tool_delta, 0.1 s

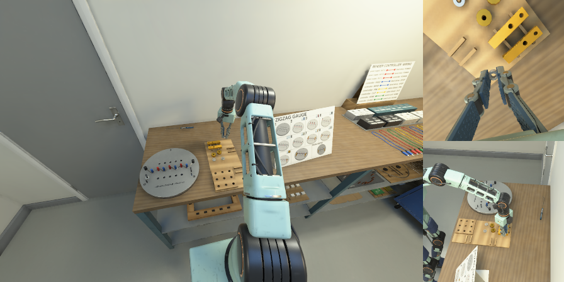R 87 614 702, 0 100 1, -95 0 32, 15. Base. Camera 694, 0 69 72, 100 0 0

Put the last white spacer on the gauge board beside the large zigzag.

R541517492500501495493 B500500500
